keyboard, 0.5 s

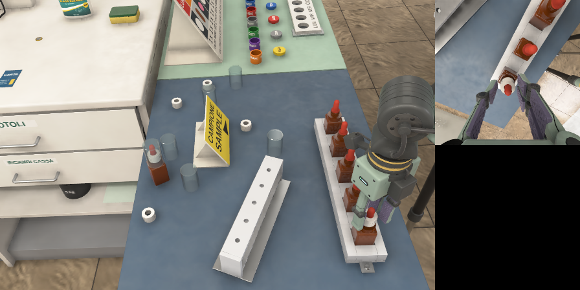R 224 615 411, 0 100 0, 88 0 47, 39. Base. Camera 715, -6 71 70, 100 8 0

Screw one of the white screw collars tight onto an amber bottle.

> w1 q54
